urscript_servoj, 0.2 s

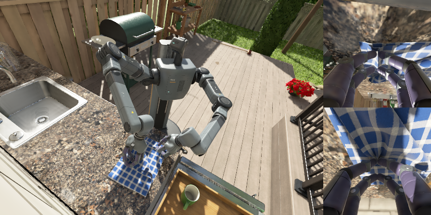R joints -19 135 7 103 -73 58 160, 613 -413 32, 25 -28 -93, 70 72 -2, 0, tips 22 -8 176, 22 10 177, -22 6 177, -22 -6 177. L joints 87 3 -84 57 -68 89 13, 566 -221 34, -33 -34 -88, 75 -66 -3, 2, tips 22 11 175, 22 -10 176, -22 -14 176, -22 10 176. Torso joints 525. Camera 1010 -460 864, -66 28 -69, 26 96 14
servoj([-0.3402, 2.3613, 0.1169, 1.8020, -1.2677, 1.0150, 2.7918]) # right
rq_move(255) # right
set_thumb([0.022, -0.008, 0.176]) # right
set_index([0.022, 0.010, 0.177]) # right
set_middle([-0.022, 0.006, 0.177]) # right
set_ring([-0.022, -0.006, 0.177]) # right
servoj([1.5257, 0.0561, -1.4613, 0.9883, -1.1834, 1.5534, 0.2287]) # left
rq_move(251) # left
set_thumb([0.022, 0.011, 0.175]) # left
set_index([0.022, -0.010, 0.176]) # left
set_middle([-0.022, -0.014, 0.176]) # left
set_ring([-0.022, 0.010, 0.176]) # left
set_torso([0.525])

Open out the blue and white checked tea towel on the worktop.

servoj([-0.3429, 2.3614, 0.1156, 1.8023, -1.2705, 1.0120, 2.7929]) # right
set_thumb([0.022, 0.016, 0.163]) # right
set_index([0.022, -0.025, 0.155]) # right
set_middle([-0.022, -0.032, 0.153]) # right
set_ring([-0.022, 0.032, 0.153]) # right
servoj([1.5268, 0.0489, -1.4620, 0.9760, -1.1833, 1.5543, 0.2238]) # left
rq_move(255) # left
set_thumb([0.022, 0.007, 0.175]) # left
set_index([0.022, -0.005, 0.176]) # left
set_middle([-0.022, -0.010, 0.176]) # left
set_ring([-0.022, 0.004, 0.176]) # left
